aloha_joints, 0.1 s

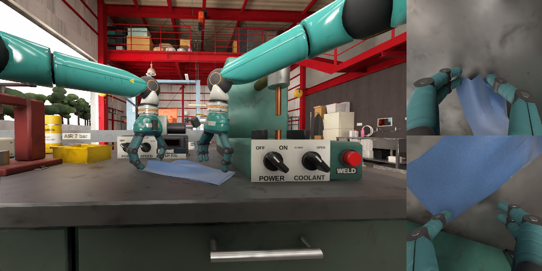R joints 136 47 -102 83 109 -69 28, 595 -51 844, 10 7 -99, 84 53 12, 84, tips 0 -51 146, 12 50 147, -12 50 147. L joints 116 53 -74 74 -86 91 5, 618 150 837, -1 -1 -100, 74 -67 0, 44, tips 0 32 144, 12 -29 146, -12 -30 146. Torso joints 338. Camera 179 -4 930, 100 -4 -2, -4 -100 0
[2.023, 0.917, -1.296, 1.296, -1.493, 1.595, 0.094, 0.35, 0.000, 0.032, 0.144, 0.012, -0.029, 0.146, -0.012, -0.030, 0.146, 2.366, 0.818, -1.785, 1.442, 1.905, -1.200, 0.482, 0.67, 0.000, -0.051, 0.146, 0.012, 0.050, 0.147, -0.012, 0.050, 0.147, 0.338]

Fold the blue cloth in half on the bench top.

[2.020, 0.917, -1.300, 1.295, -1.498, 1.594, 0.101, 0.33, 0.000, 0.030, 0.145, 0.012, -0.029, 0.146, -0.012, -0.030, 0.146, 2.361, 0.820, -1.789, 1.450, 1.896, -1.188, 0.485, 0.70, 0.000, -0.054, 0.146, 0.012, 0.050, 0.147, -0.012, 0.051, 0.146, 0.338]
